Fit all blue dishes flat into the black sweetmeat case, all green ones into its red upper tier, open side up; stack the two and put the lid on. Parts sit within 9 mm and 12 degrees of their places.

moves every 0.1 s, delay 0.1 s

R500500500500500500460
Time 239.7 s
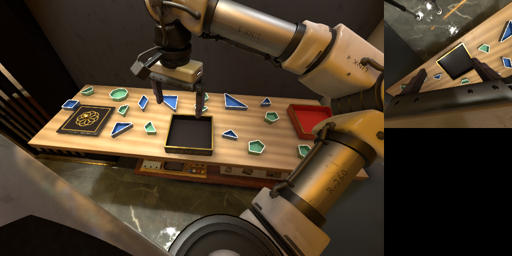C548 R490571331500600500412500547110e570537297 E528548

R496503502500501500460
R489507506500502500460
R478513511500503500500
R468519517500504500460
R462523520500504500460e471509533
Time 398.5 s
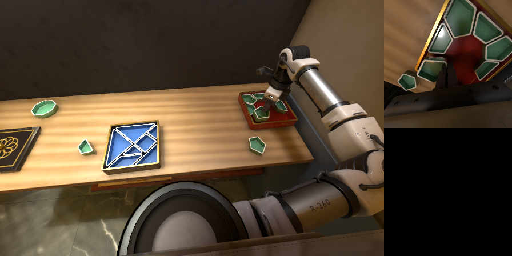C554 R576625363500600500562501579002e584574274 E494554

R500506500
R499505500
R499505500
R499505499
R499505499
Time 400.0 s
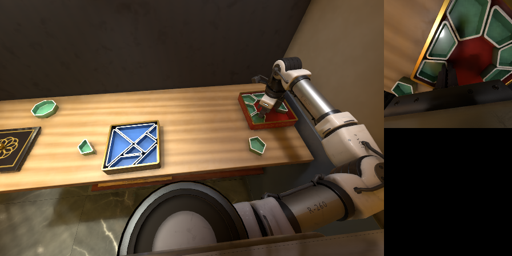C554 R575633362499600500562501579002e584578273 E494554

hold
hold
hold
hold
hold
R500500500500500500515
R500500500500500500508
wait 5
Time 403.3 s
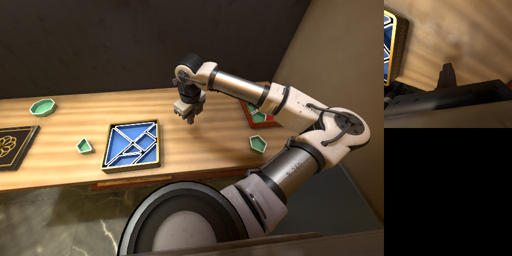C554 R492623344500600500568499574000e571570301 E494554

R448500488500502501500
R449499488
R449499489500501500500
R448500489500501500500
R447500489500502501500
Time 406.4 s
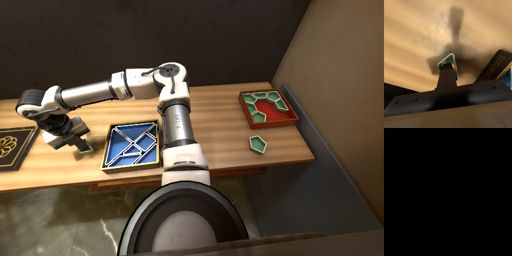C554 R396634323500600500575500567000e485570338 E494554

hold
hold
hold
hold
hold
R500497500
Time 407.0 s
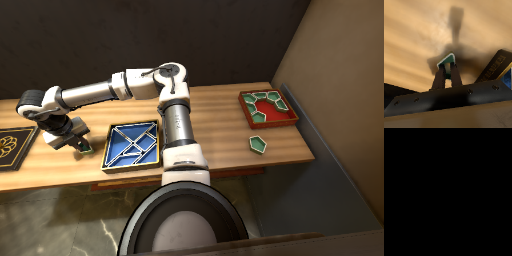C554 R396634323500600500575500567013e485570338 E494554

R500492500
R502479500
R506468501500502500500e508489500
R519465503500506500500e519485500
R533470505499511500500e533484500
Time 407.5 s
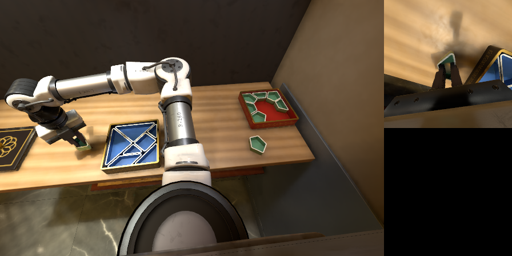C554 R400622324500600500577500563013e490564338 E494554

R545482508500515500500e544488499
R551493510500517500500e553497498
R553499510499517500500e554498494
R553500509499517500500e554497490
R553500508500517499500e553498487
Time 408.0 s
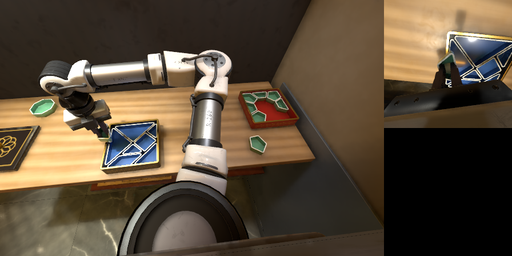C554 R427617329499600500593501538013e517561335 E494554

R552500508500517499500e553500484
R551502509500518500500e551501480
R551502510499518500500e550502477
R552501510499517499500e547501474
R551501511500517499500e545500471
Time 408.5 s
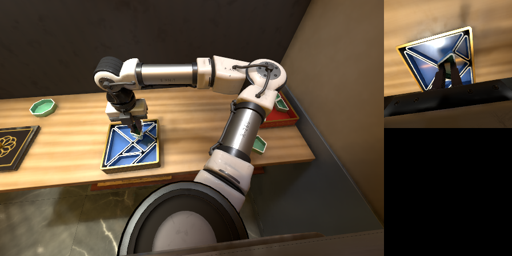C554 R455618334499600500600501505013e545562324 E494554

R551500510500517499500e544502468
R551499508500517499500
R552500507500517500500
R552500508500517500500
R552500510500517500500
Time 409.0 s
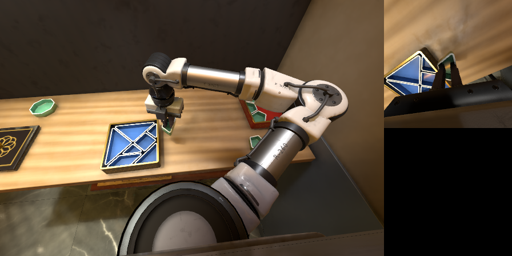C554 R483617338499600500596501473013e567562304 E494554

R551501512500518499500
R552502511500518499500e522505465
R553501509500517500500
R554501509500517500500
R554500510500517499500
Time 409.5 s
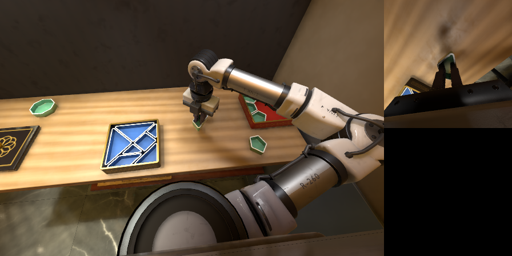C554 R512618344499600500582501443013e580564284 E494554

R552499510500517499500
R551499510500517500500
R551500509500517500500
R551501508500517499500
R552500508500518499500e504502484
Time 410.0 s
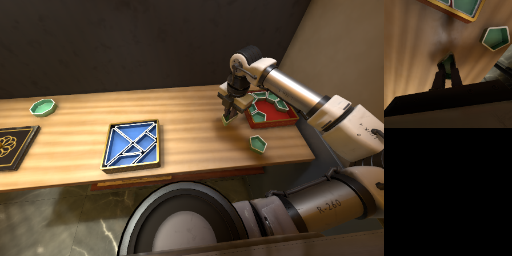C554 R540618349500600500560500420013e584564270 E494554

R553500509500518500500e503504488
R554499510500517500500
R554499510500517499500
R552499510500517499500
R548500509500516499500
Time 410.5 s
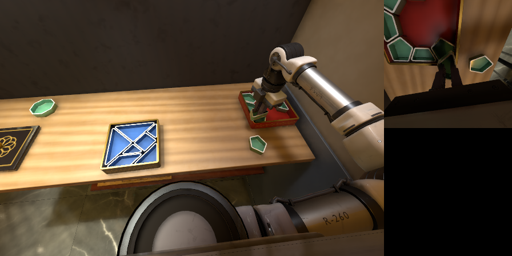C554 R569618354500600500531500405013e585565265 E494554

R542502507500514500500
R534504506500511500500
R522506504500508499500
R512507503501504499500
R505505501
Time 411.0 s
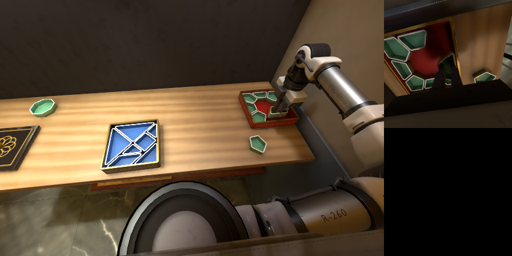C554 R585620357500600500513500401013e585566266 E494554

hold
hold
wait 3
R500501500500501500500
R500502500
R500504500
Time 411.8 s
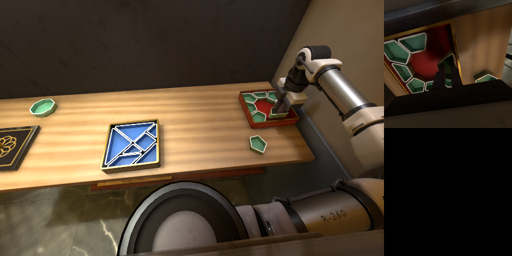C554 R585621357500600500512500401013e585567266 E494554

R500505500
R500505500
R500505500
R500506500
R500506499
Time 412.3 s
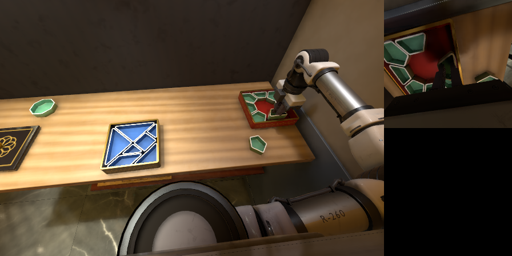C554 R585624357500600500512500401013e585568266 E494554

R500505499
R500505500
R499505500
R499505500
R499505499
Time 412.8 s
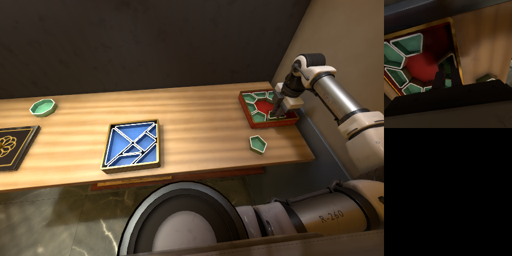C554 R585627356500600500512500401013e586569266 E494554

R499505499
R499505499
R499505499
R499506499
R500506499
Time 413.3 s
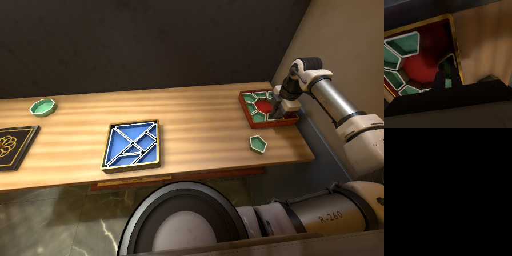C554 R585630356500600500512501401013e586571265 E494554

R500504499
R500502500
hold
hold
R500501500499500500493
hold
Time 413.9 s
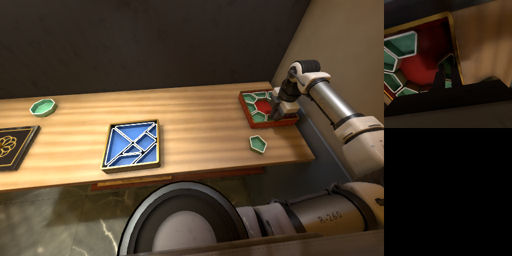C554 R585631356500600500512500401013e586571266 E494554

R500501500500500500500
hold
hold
hold
hold
hold
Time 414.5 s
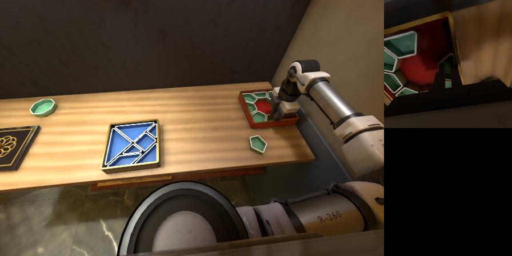C554 R585631356500600500512500401004e586571266 E494554

R500500500500500500503
hold
hold
hold
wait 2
R500496500
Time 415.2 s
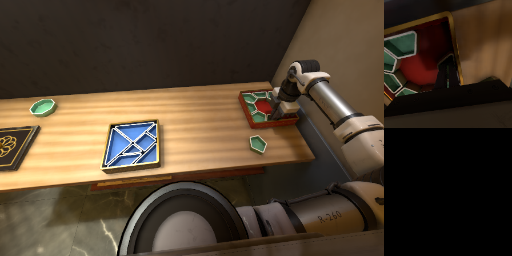C554 R584631356500600500512500401005e586571266 E494554

R501490500
R500483500
R498479498500500500510
R488480489500498500500e501492491
R477483480500496500500e503496480
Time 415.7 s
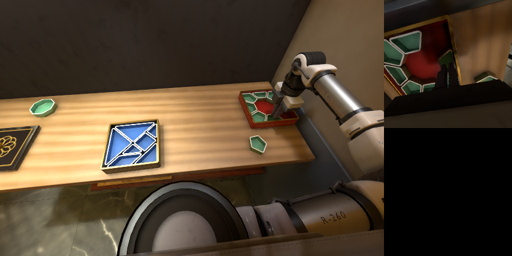C554 R582622354500600500513500401005e586567264 E494554

R470490473500496500500e503497476
R467496471500496500500
R467500472500495501500
R469501474500496501500
R474503478499497501500
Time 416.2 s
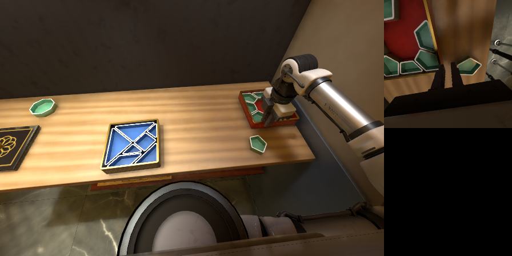C554 R566620339501600501521501402015e587566251 E494554

R479505483499497501500
R487507489
R493507494500499500500
R498505498
hold
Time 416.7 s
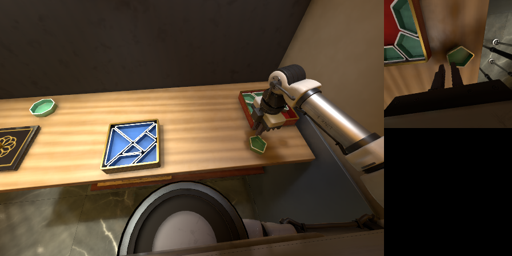C554 R559623334500600500524500403015e587567248 E494554

R500500500
hold
R500500500
R500504500
R500509500
R500511500
R500512500
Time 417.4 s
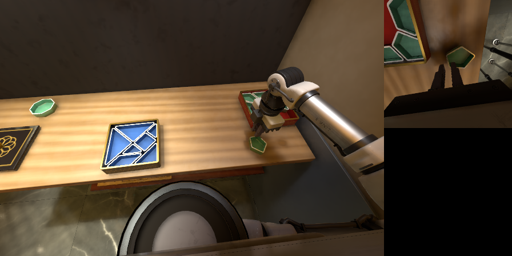C554 R559625334500600500524500403015e587568248 E494554

R500513500
R500513500
R500512500
R501510500
R501507500
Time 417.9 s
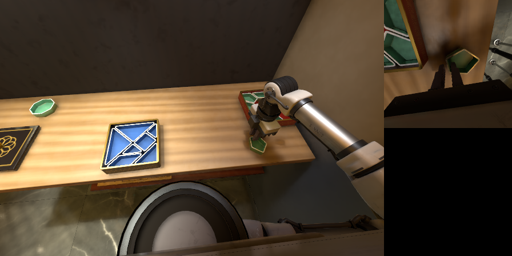C554 R559632334500600500524500403015e587571248 E494554

R500505500
hold
hold
R500500500500500500485
hold
hold
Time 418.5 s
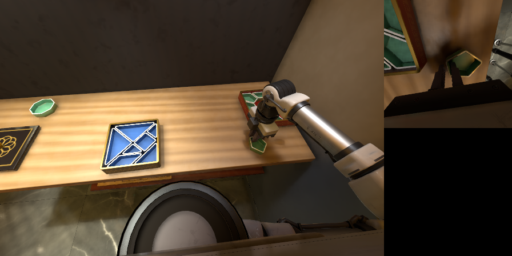C554 R559634334500600500524500403015e587572248 E494554

hold
hold
hold
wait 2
R500497500
R500492500
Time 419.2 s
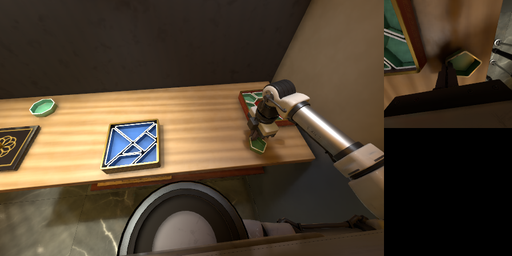C554 R559633334500600500524500403002e587572248 E494554

R502480501500499500500
R505470504500497500500
R513465512500492500500
R521469520499487500500e499490516
R527482526499484500500
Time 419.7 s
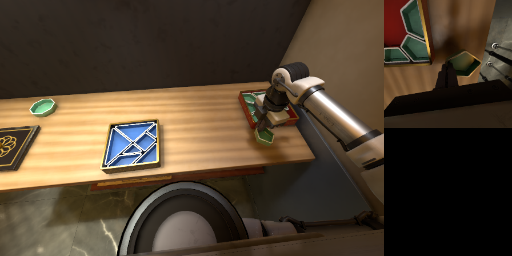C554 R565619339500600500535500406002e587566252 E494554

R530495530500482500500
R531500531501482500500
R531500531501482500500
R532500530500482499500
R531501528500482499500
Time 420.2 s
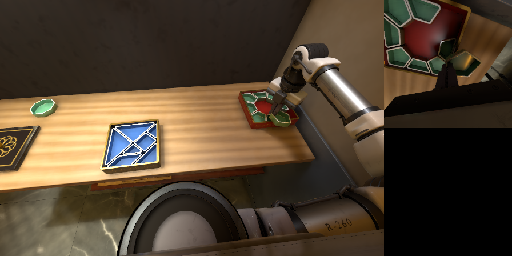C554 R582617355499600499564500423002e585566266 E494554

R527502524501484499500
R522504520501487499500
R515507514500492499500
R509509509500495499500
hold
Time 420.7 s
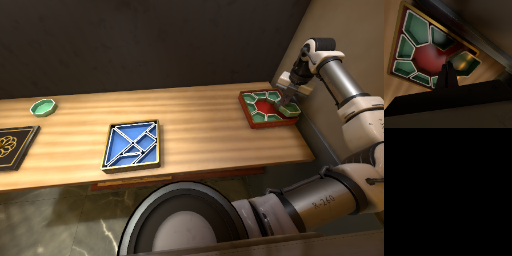C554 R592620365500600499579500438002e583568275 E494554

hold
R500500500
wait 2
R500501499
R500503499
R500504500
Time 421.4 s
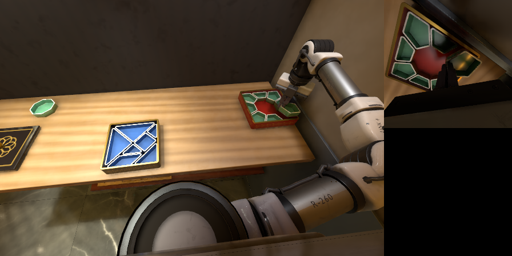C554 R592621365500600500579500438002e583568275 E494554

R500505500
R500506500
R500506500
R500505500
R500505500
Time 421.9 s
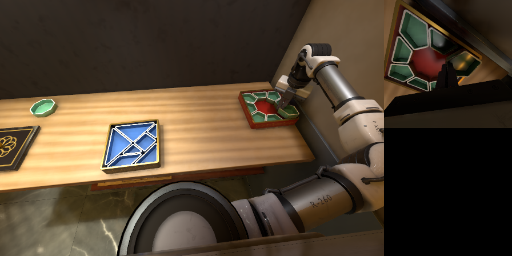C554 R592624365500600500579500438002e583570275 E494554

R500506500
R500506500
R500505500
R500505500
R500505500
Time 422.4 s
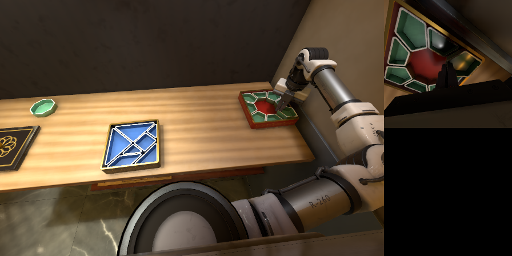C554 R592627365500600500579500438002e583571275 E494554

R500506499
R501506499
R501505499
R500505500
R500506500
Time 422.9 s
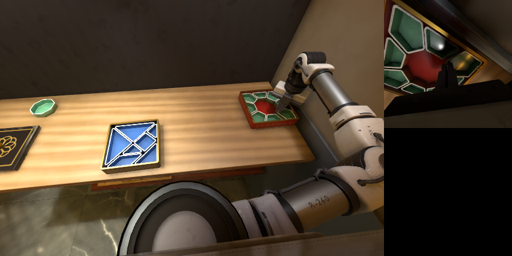C554 R592630364500600500579500438002e584573275 E494554

R500504500
hold
R500500500
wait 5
R500500500500500500515
R500500500500500500508
hold
hold
hold
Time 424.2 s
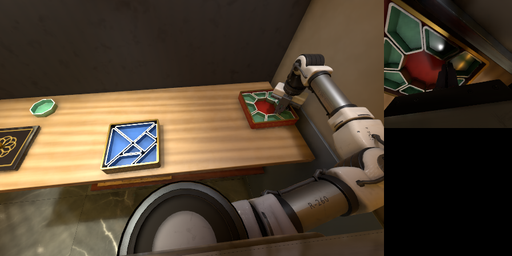C554 R592631364500600500579500438008e584573274 E494554

hold
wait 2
R500494500
R500487500
R500481500
R500480500
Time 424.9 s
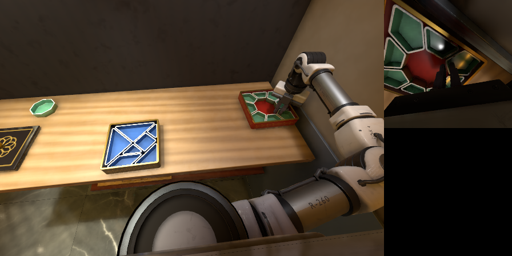C554 R592628364500600500579500438010e584571274 E494554

R500483501
R500489501
R500494500
hold
hold
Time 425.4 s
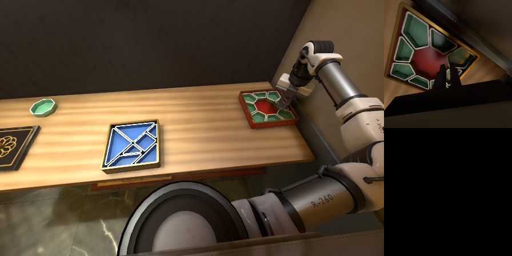C554 R592621365500600500579500438010e583568275 E494554

hold
B500502500
B500507500
B500514500
B500521500
B500527500
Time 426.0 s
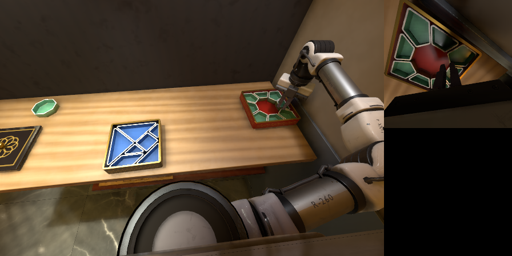C554 R592621365500600500579500438010e582568275 E494554

B500533501
B500537501
B500539500
B500539500
B500538500
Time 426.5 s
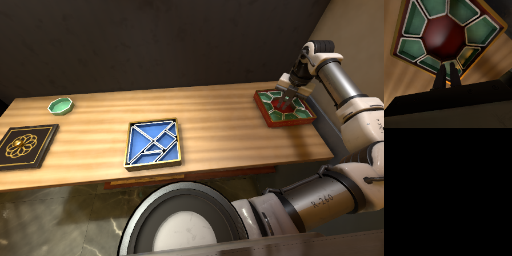C554 R592621365500600500579500438010e581568275 E494554

B500537501
B500534501
B500529500
B500522500
B500516500
